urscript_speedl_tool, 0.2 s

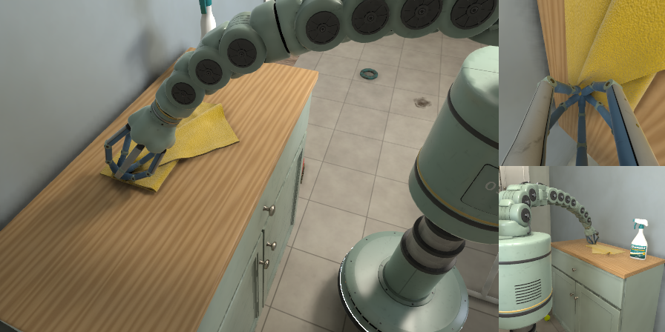R -294 549 495, -64 77 -1, 30 23 -93, 4, tips 0 -13 190, 8 -3 188, 4 5 193, -2 3 192, -7 -2 190. Camera 1484, -2 74 68, 100 3 0

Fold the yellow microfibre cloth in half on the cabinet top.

speedl(in_tool([0.000, 0.000, 0.000, 0.00, 0.00, 0.00]), a=5)
rq_move(233)
set_thumb([0.000, 0.000, 0.000])
set_index([0.000, 0.000, 0.000])
set_middle([0.000, 0.000, 0.000])
set_ring([0.000, 0.000, 0.000])
set_little([0.000, 0.000, 0.000])
